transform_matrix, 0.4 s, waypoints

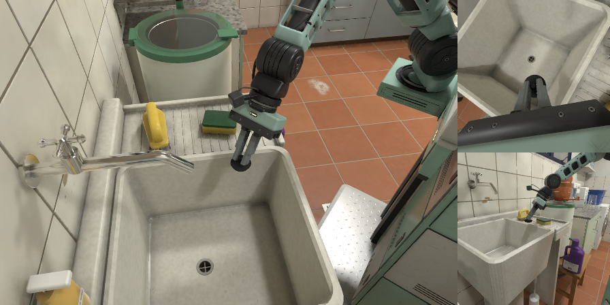R 469 454 279, 3 53 -85, 100 -5 0, 13. Camera 213 849 810, 40 -54 -74, -81 -59 -1
matrix: 0.043 0.999 0.030 0.469 0.849 -0.052 0.525 0.454 0.526 0.003 -0.850 0.279; gripper: 0.013

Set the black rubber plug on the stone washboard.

matrix: -0.029 1.000 -0.011 0.521 0.848 0.030 0.529 0.301 0.530 0.006 -0.848 0.272; gripper: 0.010
